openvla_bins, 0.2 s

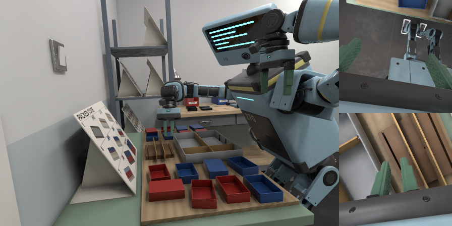R -3 99 926, -1 97 -26, -99 3 13, 18. L 342 -73 642, 5 99 16, -9 -16 98, 110. Base. Camera 344, -5 -99 -16

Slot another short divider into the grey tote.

113 129 134 126 102 124 42 128 128 128 128 128 128 255 128 128 128
